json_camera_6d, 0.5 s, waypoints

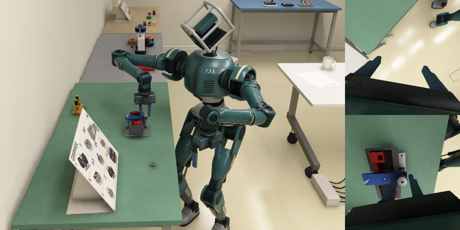R -148 -5 2029, -1 89 46, 97 -10 21, 33. L 137 182 1534, -2 88 47, 80 -27 53, 110. Base. Camera 1046, 1 -89 -46
{"right": {"position": [-0.148, -0.005, 2.029], "rotation": [-0.227, -0.453, 0.862, 0.974, -0.097, 0.205], "gripper": 0.033}, "left": {"position": [0.137, 0.182, 1.534], "rotation": [-0.597, -0.383, 0.705, 0.802, -0.269, 0.534], "gripper": 0.110}, "base": [0.000, 0.000, 0.000]}

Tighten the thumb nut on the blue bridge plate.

{"right": {"position": [-0.148, -0.005, 2.030], "rotation": [0.225, -0.448, 0.865, 0.974, 0.113, -0.195], "gripper": 0.010}, "left": {"position": [0.137, 0.182, 1.534], "rotation": [-0.597, -0.383, 0.705, 0.802, -0.268, 0.534], "gripper": 0.110}, "base": [0.000, 0.000, 0.000]}
